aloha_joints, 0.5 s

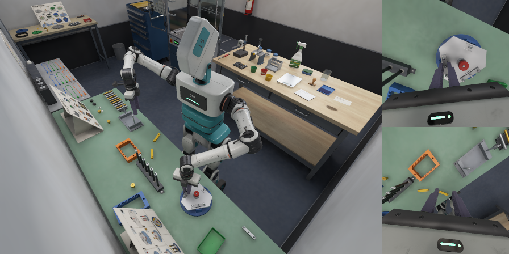R joints 143 64 -123 119 -63 94 106, 354 -295 1110, 0 0 -100, -83 -56 0, 43. L joints 107 42 -123 94 -78 68 66, 493 250 919, 0 0 -100, -34 94 0, 14. Torso joints 400. Base. Camera 874 599 1935, -54 -45 -71, -64 76 0
[1.875, 0.735, -2.155, 1.641, -1.357, 1.186, 1.150, 0.11, 2.502, 1.112, -2.148, 2.084, -1.104, 1.641, 1.847, 0.34, 0.400, 0.000, 0.000, 0.000]

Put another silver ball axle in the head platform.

[1.852, 0.730, -2.160, 1.633, -1.372, 1.165, 1.152, 0.00, 2.501, 1.109, -2.148, 2.082, -1.104, 1.640, 1.846, 0.34, 0.399, 0.000, 0.000, 0.000]
